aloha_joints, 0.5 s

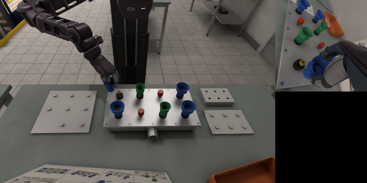R joints 59 65 -68 119 68 -50 7, 466 -172 152, 8 -1 -100, 69 72 5, 32, tips 13 17 104, 21 62 105, 5 62 105, -8 35 49, -18 35 45. Torso joints 742. Base. Camera 914 -160 583, -65 15 -74, 19 98 3
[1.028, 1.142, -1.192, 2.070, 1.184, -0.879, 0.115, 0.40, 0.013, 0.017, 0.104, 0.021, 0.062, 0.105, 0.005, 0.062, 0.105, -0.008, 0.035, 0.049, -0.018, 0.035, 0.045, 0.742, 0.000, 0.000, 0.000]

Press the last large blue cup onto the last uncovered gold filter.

[1.019, 1.049, -1.199, 2.084, 1.074, -0.924, 0.228, 0.21, 0.014, 0.031, 0.101, 0.020, 0.054, 0.104, 0.005, 0.054, 0.103, -0.008, 0.036, 0.048, -0.017, 0.035, 0.044, 0.742, 0.000, 0.000, 0.000]
